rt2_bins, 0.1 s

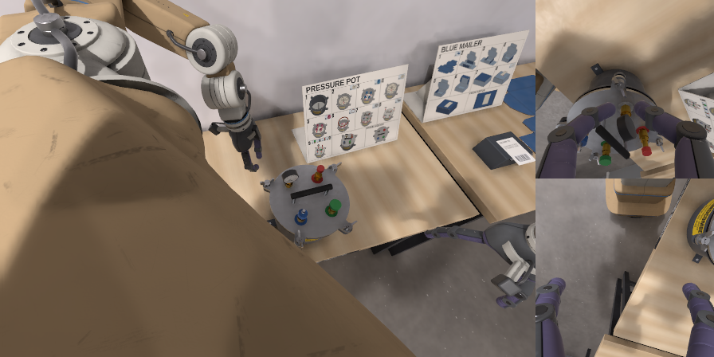R 398 -93 339, 0 0 -100, 0 100 0, 126, tips 0 -74 146, 0 74 147. L 235 371 266, 18 -14 -97, 73 69 3, 20, tips 0 19 146, 0 -18 146. Base. Head 55 60. Camera 52 58 794, 29 41 -87, 82 -57 0

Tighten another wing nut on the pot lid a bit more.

0 128 128 128 128 128 128 0 128 128 128 128 128 128 128 127 124 128 128 128 214 128 128 128 128 128 128 128 128 128 128 128
